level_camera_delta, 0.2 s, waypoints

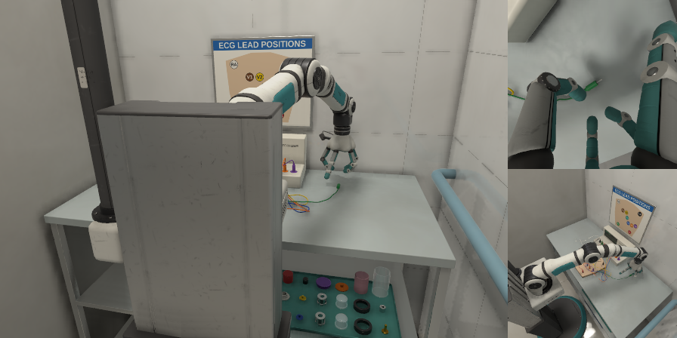R 322 497 1286, 0 100 -1, 95 0 -31, 40, tips 0 -28 132, 112 -36 130, 16 23 133, -17 22 133, -113 -36 129. Base. Camera 570, -1 35 94, 100 3 0

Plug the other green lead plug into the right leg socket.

R501524499500500500501t500499500i501499499m501500500r500500500l499499499 B500500500
